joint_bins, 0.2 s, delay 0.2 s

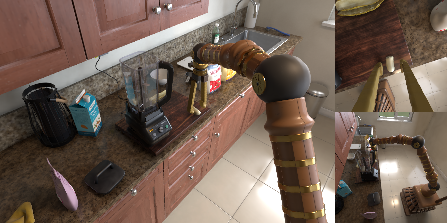R joints 34 37 76 0 67 -22, 832 -551 70, 0 0 -100, -21 -98 0, 68. Camera 277 285 860, 52 -56 -64, -74 -68 -1

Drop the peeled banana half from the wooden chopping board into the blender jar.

128 129 129 128 126 128 83
